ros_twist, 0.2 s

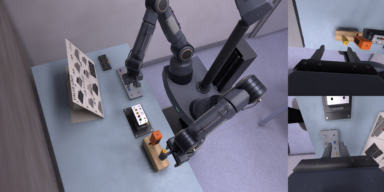R 387 -167 130, 0 0 -100, 100 -1 0, 28. L 407 329 283, 0 -1 -100, 0 -100 1, 76. Base. Camera 773 490 1349, -30 -40 -86, -90 42 12

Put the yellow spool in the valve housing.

right_twist: {linear: {x: -0.025, y: -0.192, z: -0.046}, angular: {x: 0.02, y: 0.00, z: 0.00}}
right_gripper: {position: 0.025}
left_twist: {linear: {x: 0.000, y: 0.000, z: 0.000}, angular: {x: 0.00, y: 0.00, z: 0.00}}
left_gripper: {position: 0.076}
cmd_vel: {linear: {x: 0.000, y: 0.000}, angular: {z: 0.00}}
